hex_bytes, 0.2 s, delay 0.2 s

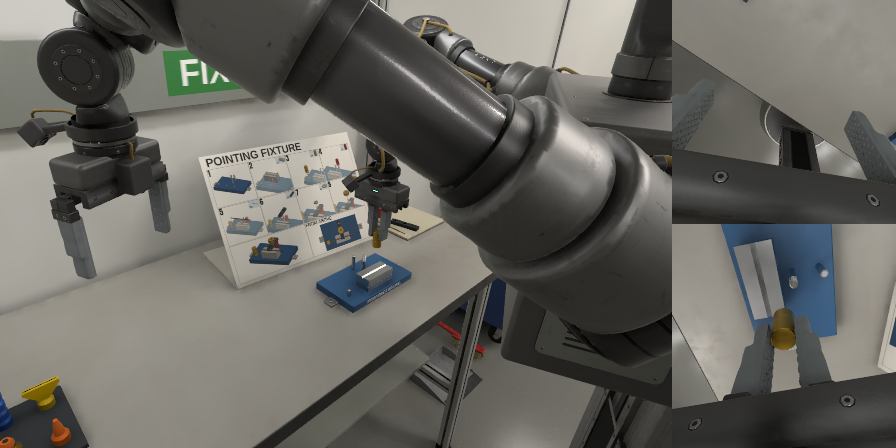R 111 446 837, 0 100 0, -72 0 69, 19. L -247 273 461, 0 100 0, 38 0 93, 110. Base. Camera 575, 2 46 89, 100 -4 0

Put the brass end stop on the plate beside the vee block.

9BC7B586080380C82EFFF800800800800800800000800800800
